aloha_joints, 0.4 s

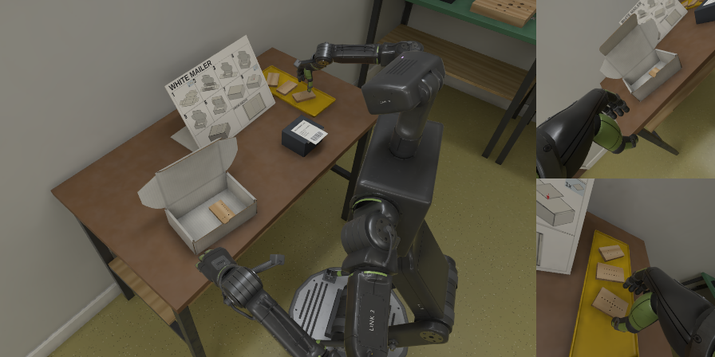R joints 98 89 -109 92 58 -57 61, 437 -605 940, 0 1 -100, 70 -72 -1, 61, tips 15 9 125, 21 84 126, 4 85 125, -13 86 122, -27 87 109. L joints 124 108 -113 128 100 -58 -15, 354 348 1041, 14 -10 -98, -81 57 -17, 46, tips 15 -16 124, 21 -77 125, 4 -77 125, -13 -78 121, -27 -79 109. Torso joints 437. Base. Camera 66 769 1984, 24 -61 -76, -93 -36 0
[2.171, 1.881, -1.970, 2.229, 1.740, -1.018, -0.265, 0.47, 0.015, -0.016, 0.124, 0.021, -0.077, 0.125, 0.004, -0.077, 0.125, -0.013, -0.078, 0.121, -0.027, -0.079, 0.109, 1.712, 1.554, -1.905, 1.605, 1.007, -0.999, 1.070, 0.63, 0.015, 0.009, 0.125, 0.021, 0.084, 0.126, 0.004, 0.085, 0.125, -0.013, 0.086, 0.122, -0.027, 0.087, 0.109, 0.437, 0.000, 0.000, 0.000]

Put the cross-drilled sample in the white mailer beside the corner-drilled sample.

[2.171, 1.880, -1.970, 2.228, 1.740, -1.018, -0.265, 0.47, 0.015, -0.016, 0.124, 0.021, -0.077, 0.125, 0.004, -0.077, 0.125, -0.013, -0.078, 0.121, -0.027, -0.079, 0.109, 1.699, 1.520, -1.910, 1.556, 1.008, -0.976, 1.082, 0.63, 0.015, 0.008, 0.125, 0.021, 0.085, 0.126, 0.004, 0.084, 0.125, -0.013, 0.086, 0.122, -0.027, 0.087, 0.109, 0.437, 0.000, 0.000, 0.000]
